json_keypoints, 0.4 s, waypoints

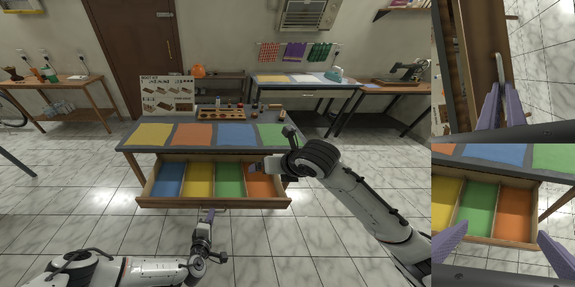R 503 -200 957, 56 0 -83, 0 -100 0, 128. L 471 16 683, 88 -19 -43, -44 0 -90, 10. Base. Head 0 40. Camera 156 0 1378, 76 0 -64, 0 -100 0
{"right": {"points": [435.0, -200.5, 1055.6, 502.8, -126.4, 956.7, 502.8, -274.4, 956.5]}, "left": {"points": [365.0, 39.4, 734.6, 464.1, 16.0, 669.4, 477.2, 16.1, 696.1]}, "base": [0.0, 0.0, 0.000], "head": [0.001, 0.699]}

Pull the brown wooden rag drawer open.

{"right": {"points": [434.4, -200.5, 1056.0, 502.2, -126.4, 957.1, 502.2, -274.4, 956.9]}, "left": {"points": [362.1, 38.1, 736.8, 463.7, 14.9, 676.5, 472.5, 14.9, 694.7]}, "base": [-25.7, 0.0, 0.000], "head": [-0.001, 0.699]}
